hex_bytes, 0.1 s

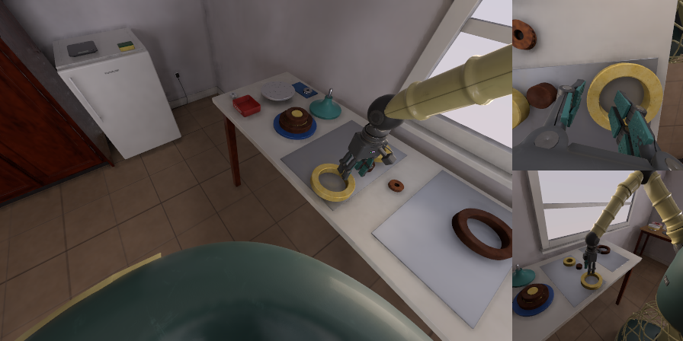R 326 531 421, 0 100 0, -97 0 -23, 52. Camera 602, 0 79 62, 100 0 0

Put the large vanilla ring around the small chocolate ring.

7FB7F7834800800800897
